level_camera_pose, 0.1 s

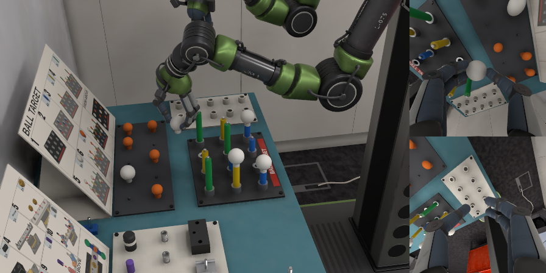R -36 637 1332, 0 100 0, 34 0 94, 26, tips 0 -22 146, 12 21 147, -12 21 147. L -98 712 1056, -1 100 0, -89 -1 46, 29, tips 0 22 145, 12 -24 146, -12 -24 146. Base. Camera 843, -2 59 81, 100 4 0
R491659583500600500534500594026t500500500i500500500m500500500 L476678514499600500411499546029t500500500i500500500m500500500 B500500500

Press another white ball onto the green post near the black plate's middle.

L492673515500600500411500546014t500482494i500515495m500516495
